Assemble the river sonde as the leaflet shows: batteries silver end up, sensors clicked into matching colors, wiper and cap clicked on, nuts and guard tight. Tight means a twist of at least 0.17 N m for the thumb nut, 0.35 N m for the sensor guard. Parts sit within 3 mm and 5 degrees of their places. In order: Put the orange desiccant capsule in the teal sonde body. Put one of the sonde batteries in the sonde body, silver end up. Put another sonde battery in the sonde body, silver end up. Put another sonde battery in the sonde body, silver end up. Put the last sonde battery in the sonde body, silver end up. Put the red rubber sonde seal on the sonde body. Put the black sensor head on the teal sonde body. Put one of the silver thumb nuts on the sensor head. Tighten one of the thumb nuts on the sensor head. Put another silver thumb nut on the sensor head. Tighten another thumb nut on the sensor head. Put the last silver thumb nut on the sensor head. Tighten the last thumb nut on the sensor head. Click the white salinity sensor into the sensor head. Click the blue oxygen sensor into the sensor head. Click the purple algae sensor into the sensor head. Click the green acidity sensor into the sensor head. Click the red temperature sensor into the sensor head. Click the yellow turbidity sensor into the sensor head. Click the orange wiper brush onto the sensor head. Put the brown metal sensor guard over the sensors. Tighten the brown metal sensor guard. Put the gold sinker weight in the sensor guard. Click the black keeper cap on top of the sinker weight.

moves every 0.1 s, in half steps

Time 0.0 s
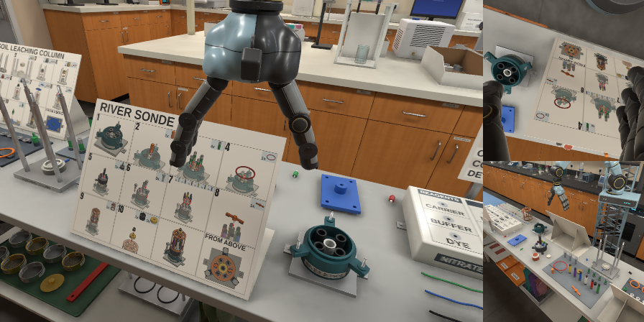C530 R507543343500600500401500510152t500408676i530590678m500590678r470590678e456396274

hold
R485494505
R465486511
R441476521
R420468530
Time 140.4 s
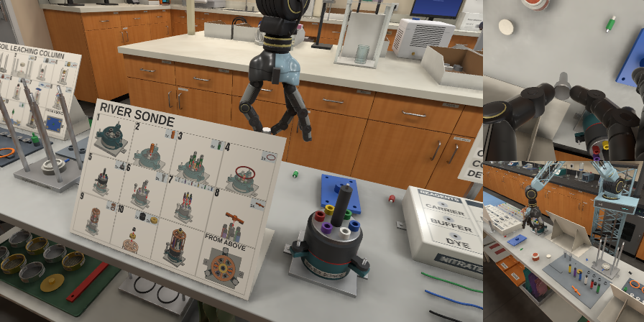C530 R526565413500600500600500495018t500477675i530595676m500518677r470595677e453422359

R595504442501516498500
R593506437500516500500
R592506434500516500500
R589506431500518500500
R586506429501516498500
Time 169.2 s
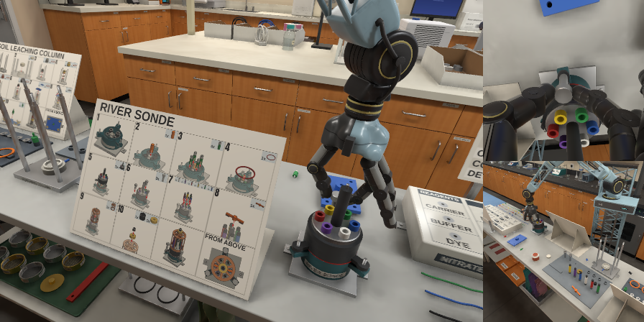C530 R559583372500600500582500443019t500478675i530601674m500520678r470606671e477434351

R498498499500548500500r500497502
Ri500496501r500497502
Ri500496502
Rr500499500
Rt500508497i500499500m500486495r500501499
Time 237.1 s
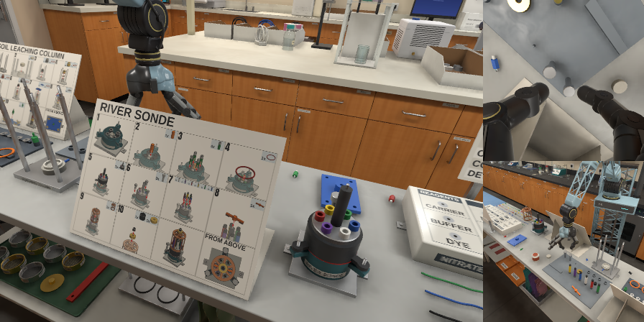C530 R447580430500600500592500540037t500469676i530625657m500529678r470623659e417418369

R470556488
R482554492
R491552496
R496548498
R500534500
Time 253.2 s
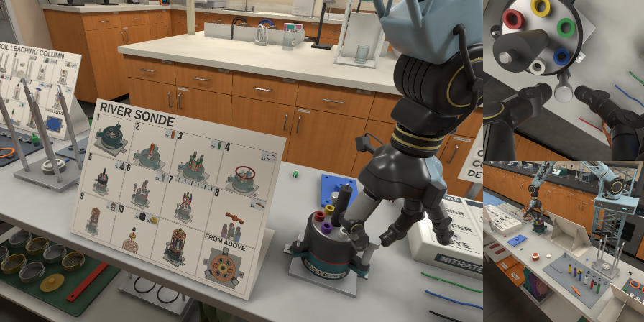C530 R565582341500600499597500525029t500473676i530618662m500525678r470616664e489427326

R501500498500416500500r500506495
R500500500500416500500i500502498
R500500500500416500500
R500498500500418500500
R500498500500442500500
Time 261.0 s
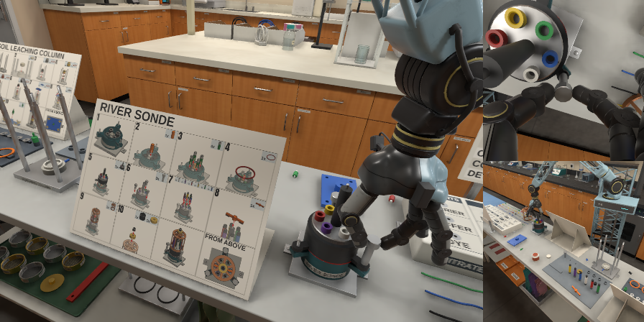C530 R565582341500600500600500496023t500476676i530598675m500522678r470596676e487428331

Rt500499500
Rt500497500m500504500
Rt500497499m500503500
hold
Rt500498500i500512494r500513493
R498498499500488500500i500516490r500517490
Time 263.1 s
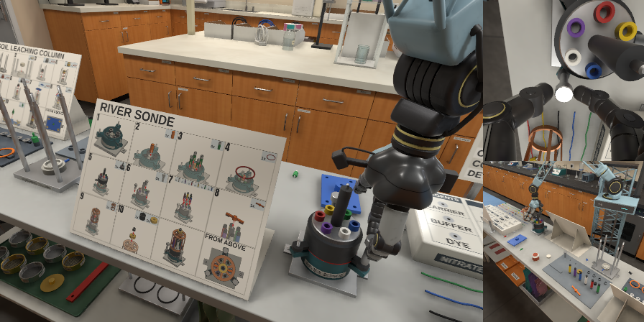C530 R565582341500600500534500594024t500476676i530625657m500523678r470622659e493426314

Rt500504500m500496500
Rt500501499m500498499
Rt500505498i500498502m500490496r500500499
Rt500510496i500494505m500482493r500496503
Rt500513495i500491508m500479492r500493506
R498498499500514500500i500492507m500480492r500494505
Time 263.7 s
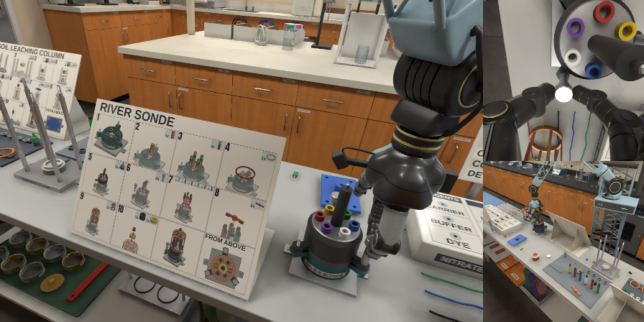C530 R565582341500600500534500594019t500478675i530619662m500520678r470615665e493426314

R498498499500546500500i500492506r500495503
R498498499500572500500i500493505r500496503
R500498500500584500500i500495503r500496503
R500498500500586500500r500495503
R500498500500586500500i500502499r500498501
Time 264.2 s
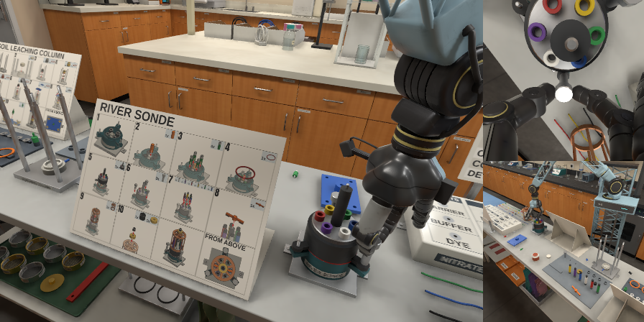C530 R565582341500600500577500564019t500478675i530605672m500520678r470609669e490426322

R500498500500584500500
R500498500500584500500i500504497r500497502
R500498500500572500500
R500498500500540500500
hold
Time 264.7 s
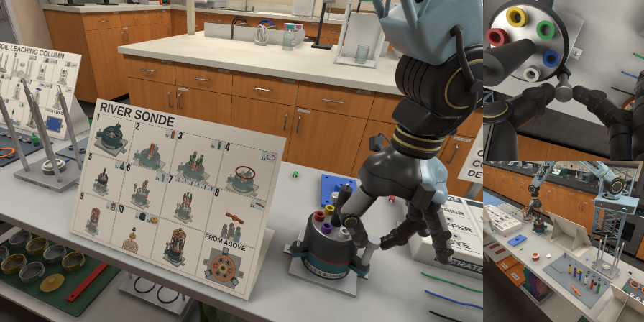C530 R565582341500600500600500497019t500478675i530603674m500520678r470604673e487428330

R500498500r500501499
R500498500498500499500
Rr500500499
Rr500497501
Rt500508498i500504498m500488496r500499501
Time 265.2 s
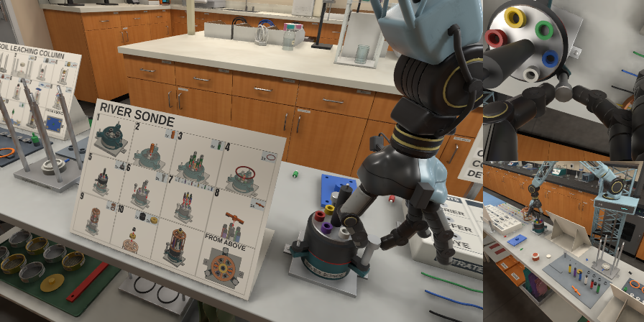C530 R565582341500600500600500496019t500478675i530602674m500520678r470603673e487428331

Rt500501500i500501500m500498500r500501500
Rt500499500m500501500
hold
Rt500500499m500501499
Rt500499499
Rt500497500i500505497m500503500r500504497
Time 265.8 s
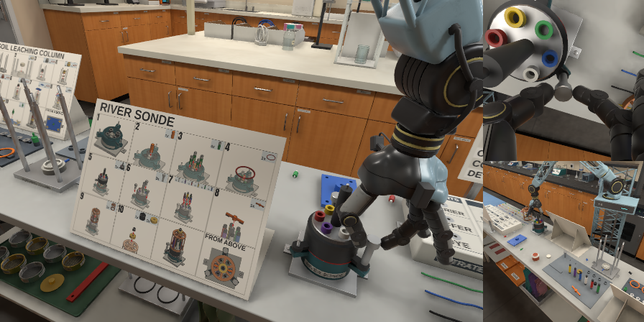C530 R565582341500600500600500496024t500475675i530601675m500522677r470604673e487428331

hold
R500500500499486502500i500506496r500505497
R500500500499454502500i500512492r500511493
R500500500502428501500r500513491
R501500498502416501500i500515488r500511492
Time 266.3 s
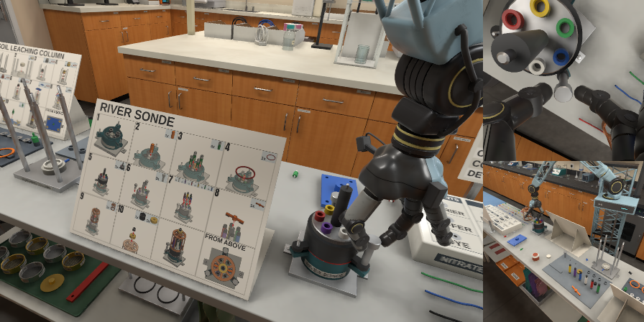C530 R566582341500600500597500525028t500473676i530611668m500525678r470616665e488427327

R498500499500414500500m500501500r500506494
R499500502500414500500i500509493r500505496
R500498500500416500500i500508493
R501498498502416501500i500508493
R500498500502428501500i500505496r500505496
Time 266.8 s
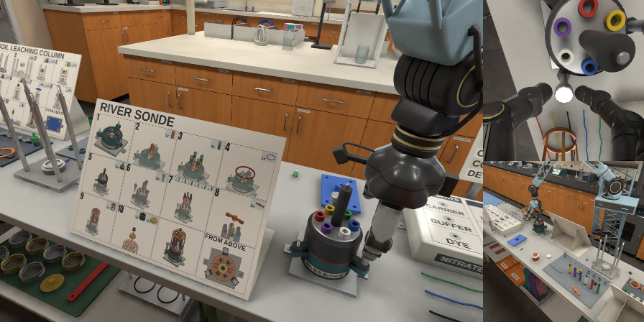C530 R565582341500600500550501586029t500473676i530619662m500525678r470621660e493426316

R500498500500460500500i500505496
Ri500504496r500502498
R499500502500500500500
Ri500503497
Rt500502500i500503497m500498500
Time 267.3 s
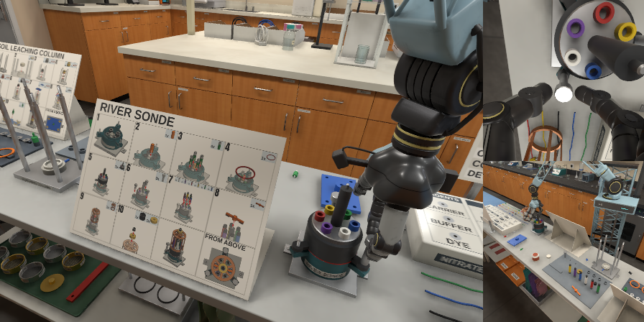C530 R565582341500600500534500594029t500473676i530621660m500525678r470624657e494426314

Rt500504500m500495500
Rt500504500m500491500
Rt500504500m500496500
Rt500501500m500501500
Rt500504499i500503497m500493498r500499501
Rt500509497i500499500m500485495r500494505
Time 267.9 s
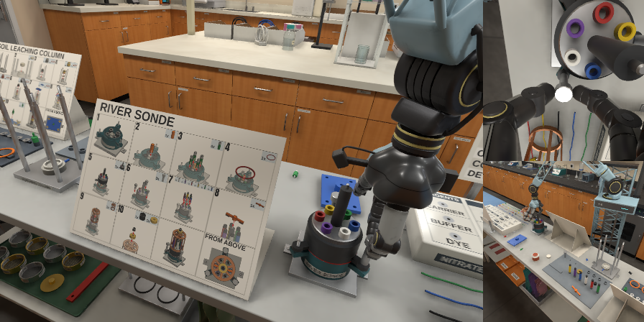C530 R565582341500600500534500594022t500476676i530620661m500522678r470624657e494426314

Rt500513495i500496503m500478491r500493506
R498500499500514500500i500494505m500480492r500492506
R498500499500546500500t500513496i500495503m500479492r500492506
R500500500500572500500i500497502r500492506
R500500500500584500500i500497502r500492505
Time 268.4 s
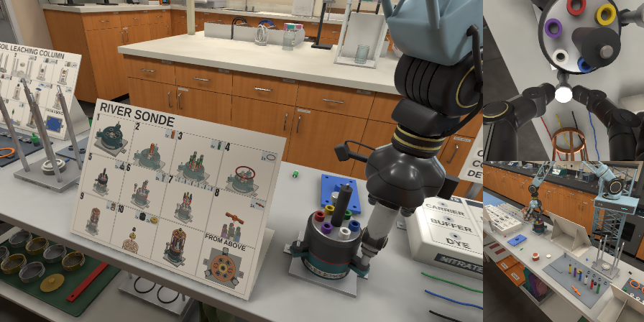C530 R565582341500600500566500575019t500478676i530610669m500520678r470612667e492426318

R498500499500586500500i500493504r500492505
R498500499498586499500i500495503r500492505
R500500500498586499500i500496503r500492505
R500500500500584500500t500512495i500495502r500492504
R498500499500572500500i500498501r500495502
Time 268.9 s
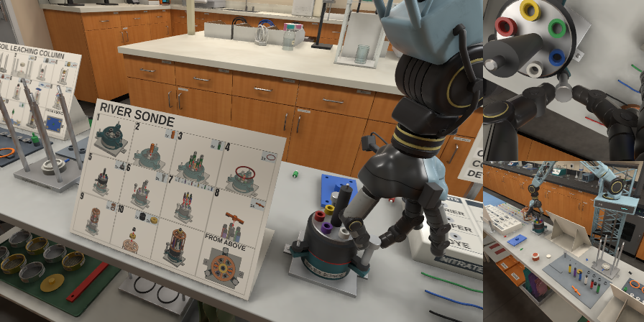C530 R565582341500600500600500507019t500478676i530602674m500520678r470599675e488428328

R498500499500540500500r500497501
Ri500497501r500496501
Ri500497501
hold
Rt500508498m500487496r500501500
Rt500501500i500501500m500498500
R500500500t500499500m500501500
Ri500501500
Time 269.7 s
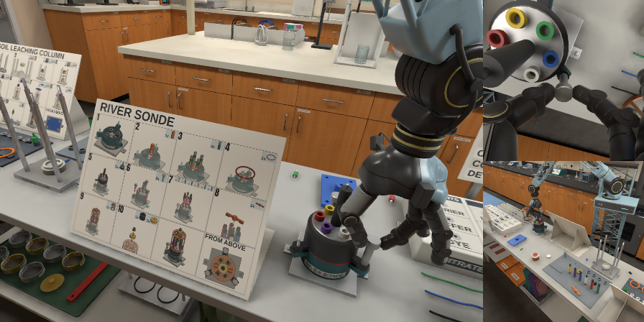C530 R565582341500600500600500497022t500477676i530601674m500522678r470596676e487428331

Rt500499499m500500499
Rm500501500
Rt500496500m500503500
Rm500503500
Ri500503498r500504498
Rt500499500i500512492r500516491
R500498500500488500500i500514491r500520489
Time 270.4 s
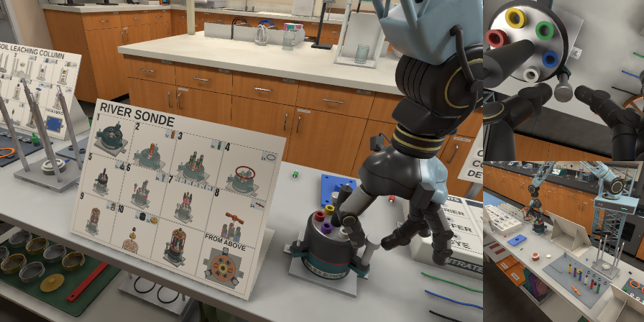C530 R565582341500600500600500497029t500473675i530605671m500525678r470601673e487428331

R500500500500456500500i500515489r500519488
R501500498500428500500i500512491r500513490
R499500497500416500500i500509493
R498498499500414500500r500505496
R499500502500414500500i500502498r500503497
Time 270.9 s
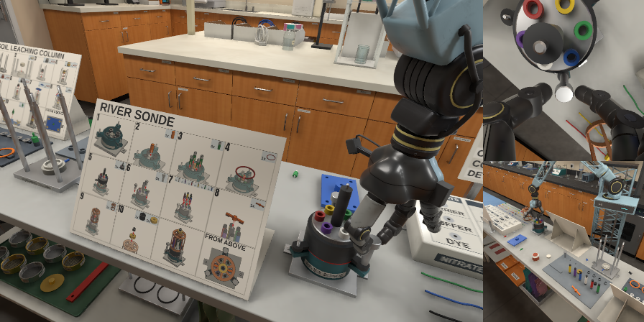C530 R565582341500600500588500547029t500473675i530623658m500525678r470619662e490427323

R502500501500414500500r500505496
R500500500500414500500
R500498500500428500500i500503497
R500498500500462500500r500501499
hold
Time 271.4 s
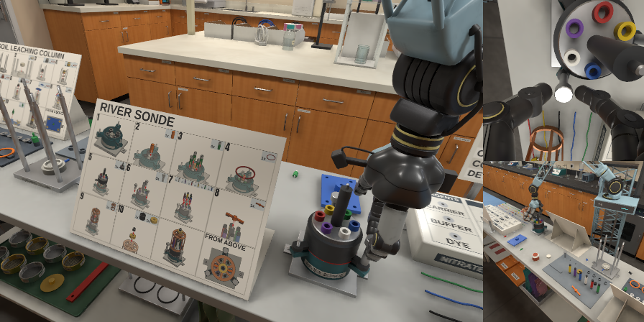C530 R565582341500600499534501594029t500473675i530622659m500525678r470624657e493426314

R500500500502500501500
hold
hold
Rt500502500i500503498m500497500
Rt500505500m500495500
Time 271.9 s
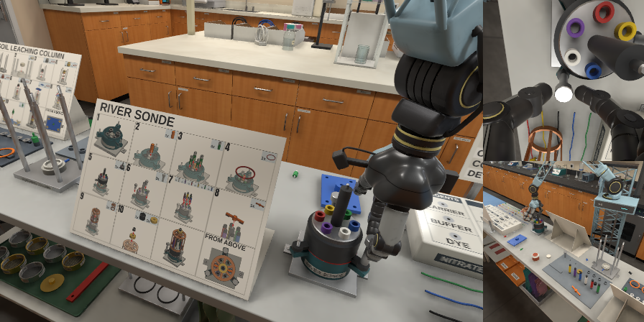C530 R565582341500600500534500594028t500473675i530623659m500525678r470624657e494426313

Rt500509500m500495500
Rt500504500m500495500
Rt500500499m500497499
Rt500504498i500497503m500489496r500497503
Rt500510496i500493506m500482493r500493506
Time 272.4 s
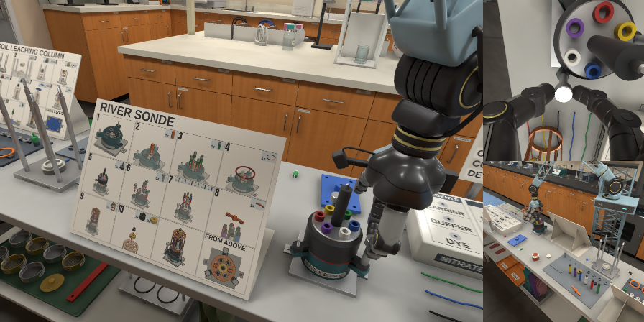C530 R565582341500600500534500594020t500477675i530623658m500520678r470623658e494426313

Rt500513496i500493506m500480492r500493506
R498498499500512500500i500492506r500492506
R498498499500544500500i500492506m500480492r500492506
R498498499498574499500i500492506r500492506
R498498499498586499500i500492505r500492505
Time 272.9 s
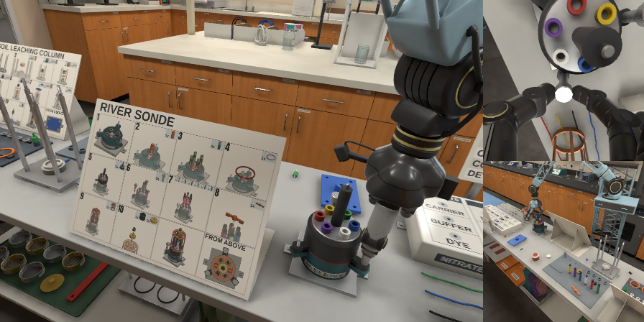C530 R565582341500600500566500575019t500478675i530611668m500520678r470611668e492426318

R500498500500586500500i500492505r500492505
R500498500500586500500i500492505r500493504
R500498500500584500500i500492505r500493504
R498500499500584500500
R498500499500572500500t500512495i500497501r500495502
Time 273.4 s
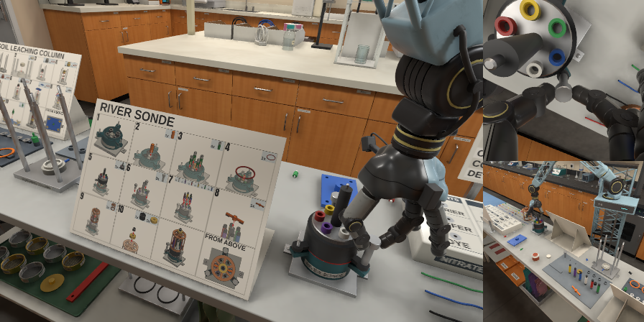C530 R565582341500600500600500507019t500478675i530600675m500520678r470600674e488427328

R500498500498540499500
R500498500498512499500i500499500r500497501
Ri500497501r500496501
hold
Rt500508498m500488496r500499500
R500500500t500501500i500502499m500498500r500503499
Rt500499500m500501500
hold
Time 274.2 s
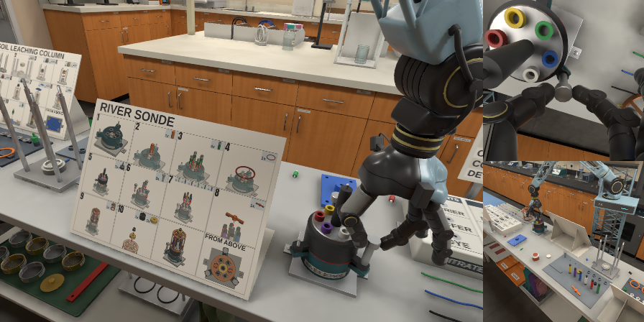C530 R565582341500600500600500496022t500476676i530598675m500521678r470597675e487428331

Rt500499499m500501499
hold
Rt500497500m500503500
Rt500497500
hold
Rt500499500i500513493m500502500r500513493
R498500499500488500500i500516490r500520488
R498500499500456500500i500516490r500519488
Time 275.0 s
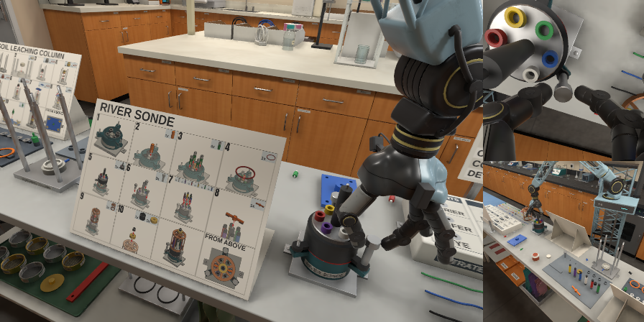C530 R565582341500600500600500499029t500473675i530608669m500525678r470609669e487428331

R500500500500426500500i500514490r500514490
R501498498500414500500i500511492r500508493
R500498500502414501500i500507494r500505496
R500498500501416503500r500502498
R501500498500416500500i500502498r500505496
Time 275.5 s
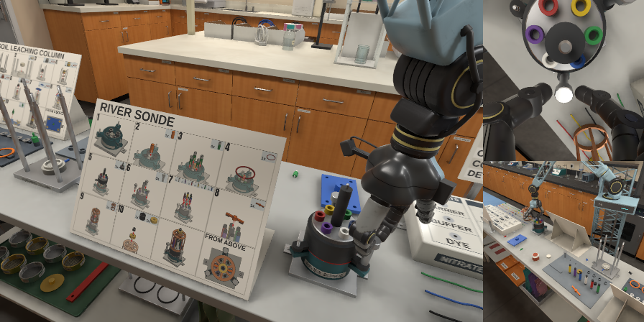C530 R565582341500600500575500567029t500473675i530622659m500525678r470622660e491426320

R500500500500414500500
R498498499500428500500r500502498
R500498500500460500500
Ri500503497
hold
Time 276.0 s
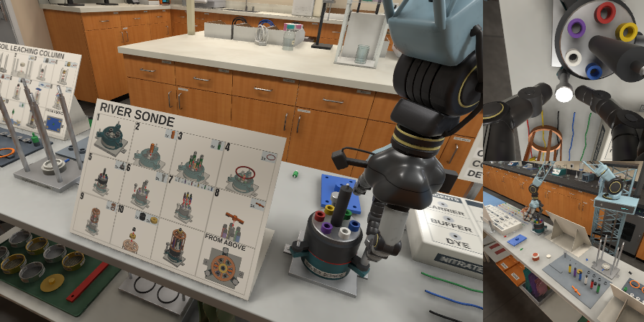C530 R565582341500600500534500594029t500473675i530623659m500525678r470625657e494426314

hold
Rt500502500i500502498m500498500
Rt500505500m500494500
Rt500508500m500491500
Rt500501500m500497499
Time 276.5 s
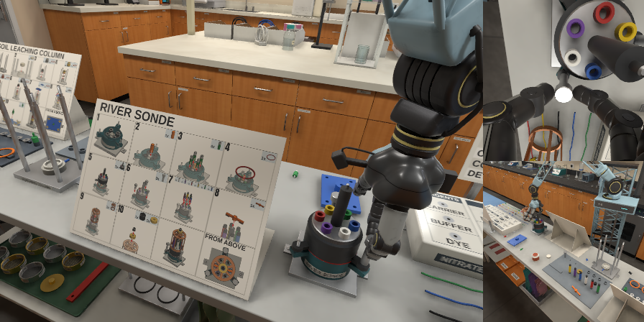C530 R565582341500600500534500594022t500476675i530621660m500522678r470625657e494426314

Rt500504498i500500499m500491496r500495504
Rt500509496i500497503m500483493r500493506
R498500499500514500500t500511496i500494505m500481493r500492506
R498498499500546500500t500512496i500493505m500481493r500492506
R498498499500572500500i500493505r500492506
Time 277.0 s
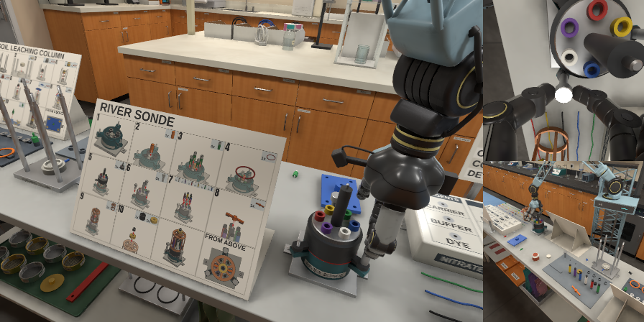C530 R565582341500600500541500591020t500478675i530616664m500520677r470617663e493426316

R498500499500584500500i500494504r500492505
R500500500500586500500i500493504r500492505
R500498500500586500500i500494504r500492505
R500498500500586500500i500494504r500492505
R500500500500586500500i500494503r500492505
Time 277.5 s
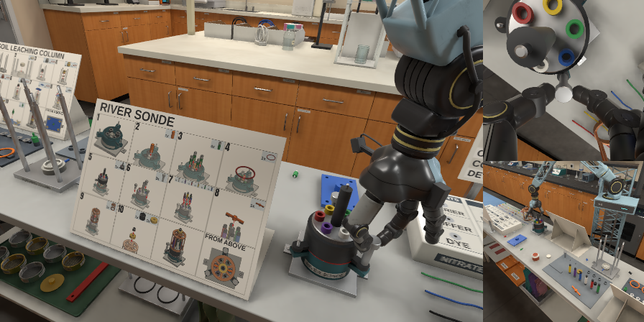C530 R565582341500600500593500537019t500478675i530606671m500520677r470605671e489427326

R500500500498572499500i500498501r500493503
R500498500498540499500i500499500
Ri500497501r500497501
hold
Ri500496502r500498501
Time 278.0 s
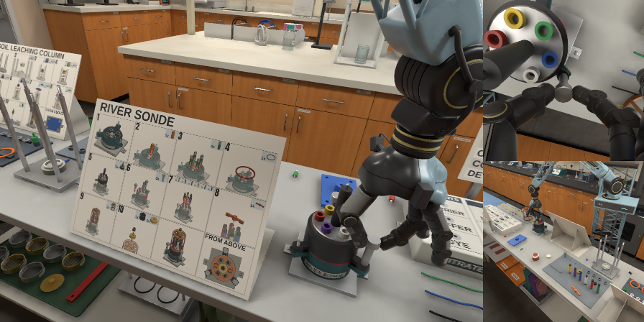C530 R565582341500600500600500496019t500478675i530599675m500520677r470596676e487428331

Rt500507498i500499501m500489496r500499500
R500500500t500501500i500501499m500498500r500501500
Rt500499500i500502499m500501500
hold
Rt500499500m500501500
hold
Rt500498500m500502500
Rt500498499
hold
Rt500499500i500509495m500501500r500510494
R498500499500486500500i500516490m500501500r500516490
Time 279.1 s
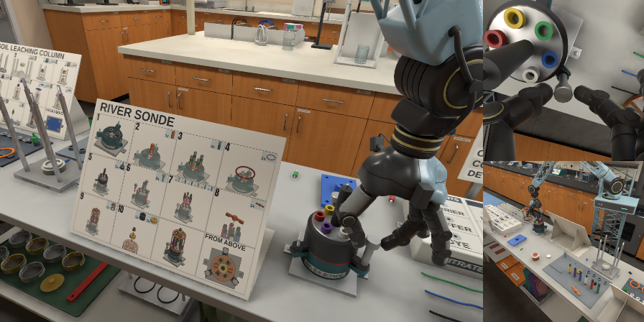C530 R565582341500600500600500496027t500474675i530602673m500524678r470599675e487428331

R498500499500454500500t500499501i500516490m500501500r500518489
R501498498500428500500i500514490m500501500r500517488
R501498498500416500500i500510492r500511492
R500500500502414501500r500508494
R500500500502414501500i500503497
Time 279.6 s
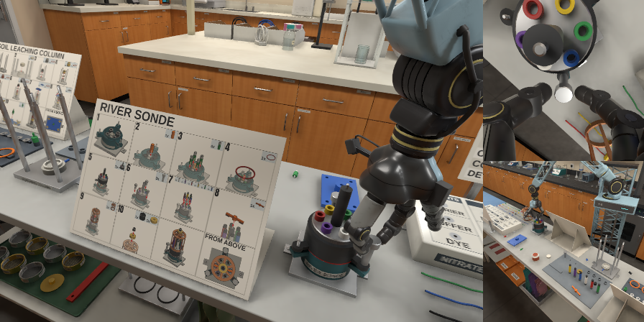C530 R565583341500600500584500554029t500473676i530623659m500525678r470622659e490427323

R501498498500416500500i500502498r500502498
R500498500500416500500i500502498
R499500502500428500500
R500500500500460500500
hold
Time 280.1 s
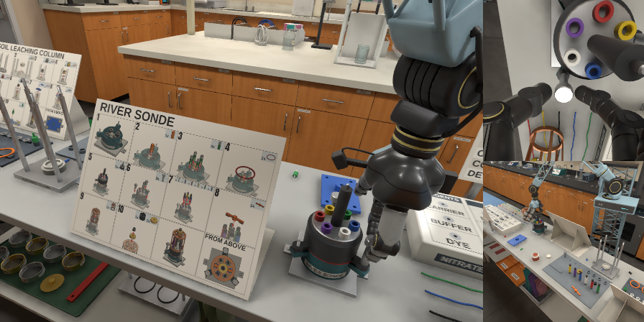C530 R565582341500600500534500594029t500473676i530622659m500525678r470624657e494426314

hold
Ri500503497
Rt500502500i500502498m500498500
Rt500506500m500494500
Rt500505500m500495500
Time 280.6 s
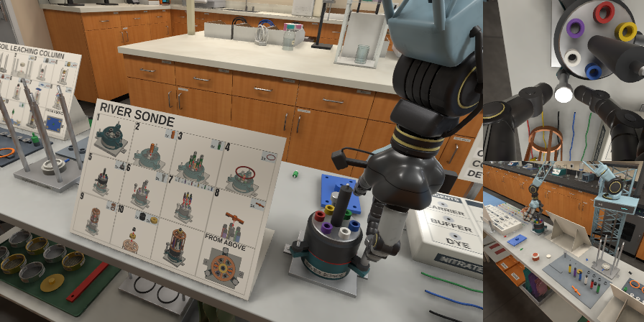C530 R565582341500600500534500594025t500474676i530621660m500523678r470624657e494426314

Rt500505500i500503497m500495500
Rt500501500m500498500
Rt500505498i500501499m500490497r500497503
Rt500510496i500498502m500483493r500493506
Rt500513495i500494505m500479491r500493506
R501500498500512500500i500493506r500492506
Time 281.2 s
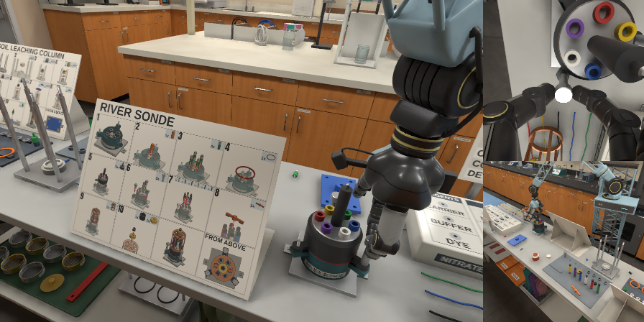C530 R565583341500600500535500594019t500478675i530618663m500520678r470619662e494426314

R499498497500544500500t500513495i500492506r500492506
R498498499500574500500i500494504r500492506
R500498500500586500500i500495503r500492505
R500498500500586500500i500495503r500492505
R500498500500586500500i500494503r500492505
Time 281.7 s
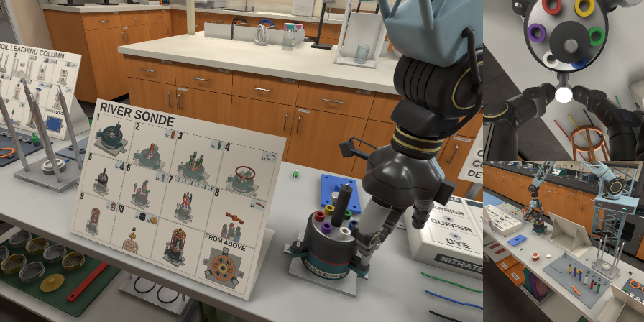C530 R565583341500600500582500557018t500478675i530608670m500520678r470607670e491427322

R500498500498584499500i500494503r500492504
R500498500498584499500i500494503
R500498500500572500500i500494503m500480492r500496502
R500498500500540500500i500494503r500495502
R500498500500512500500
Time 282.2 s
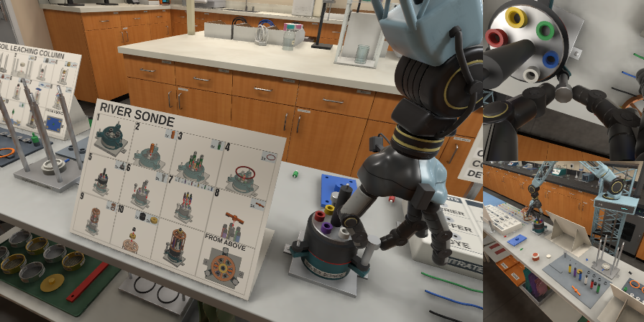C530 R565583341500600500600500497018t500478675i530598675m500520678r470598675e487428331

Ri500496501
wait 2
Rt500511496m500483493
Rt500505499m500493498
Rt500499500m500500501
Rm500501500
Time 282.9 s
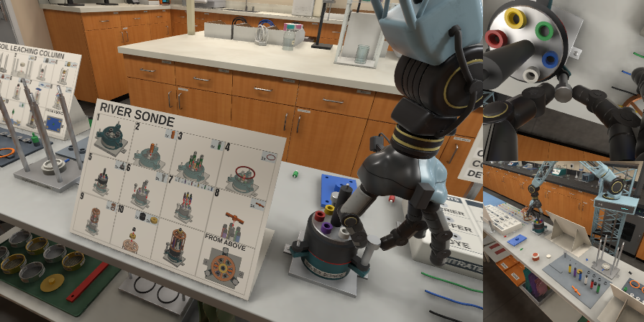C530 R565582341500600500600500496022t500476676i530594676m500521679r470594676e487428331

hold
Rt500500499m500501499
Rt500498499m500502499
R498500499t500497500m500503500
Rt500497500m500502500
Ri500511495m500502500r500511494
R500500500500498500500i500516491r500517491
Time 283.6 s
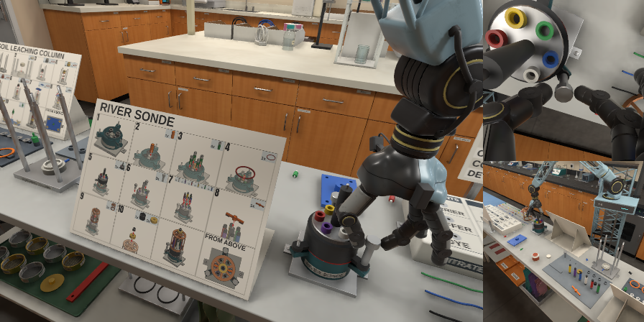C530 R565582341500600500600500497028t500473675i530597675m500524678r470597675e487428331

R500500500500472500500i500521488r500517490
R500500500500438500500i500518488r500515490
R501500498500420500500i500513490r500513491
R500500500500416500500i500508494r500510493
R500500500500414500500r500506495
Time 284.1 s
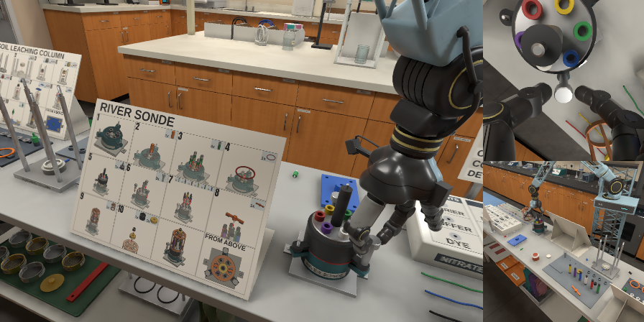C530 R565583341500600500584500554029t500473675i530623658m500525678r470623659e490427324

R500498500500414500500i500502498
R501498498500414500500r500502498
R500498500500418500500r500503497
R500500500500444500500i500501499
hold
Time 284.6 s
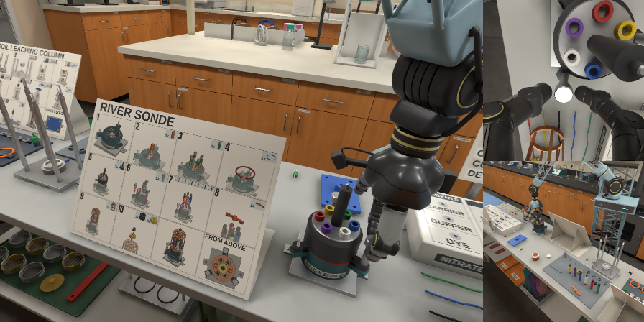C530 R565583341500600500534500594029t500473675i530624657m500525678r470622659e493426314

R498500499502496501500
Rr500504496
hold
Rr500503497
Rt500503500m500497500
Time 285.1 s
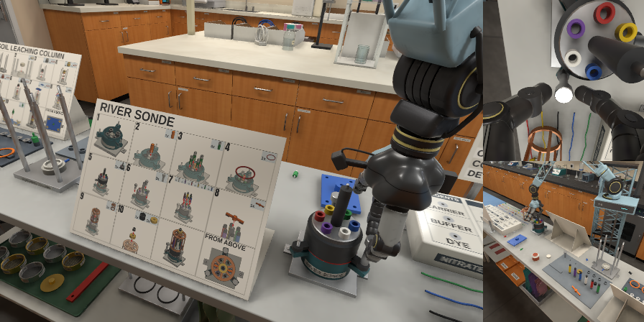C530 R565582341500600500534500594029t500473675i530624657m500525678r470622659e494426313

Rt500507500m500493500
Rm500494500r500503497
Rt500502500i500499502m500496499r500502498
R500500500t500505498i500496504m500490496r500499500
Rt500510496i500493506m500482493r500496503
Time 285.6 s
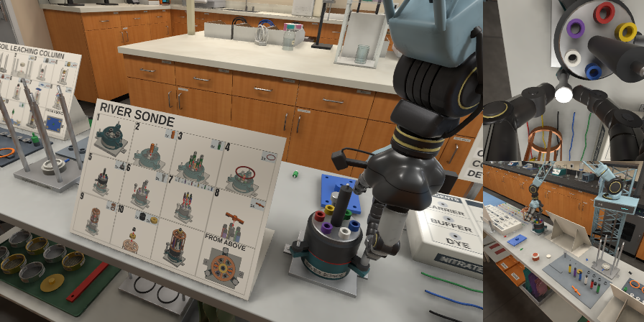C530 R565583341500600500534500594020t500477675i530622659m500521677r470618663e494426313

Ri500493506m500482493r500494505
R500498500498502499500t500512496i500492506m500481493r500495504
R500498500500528500500i500492506m500481493r500496503
R498498499500562500500i500492506
R498498499500582500500i500492505r500497502
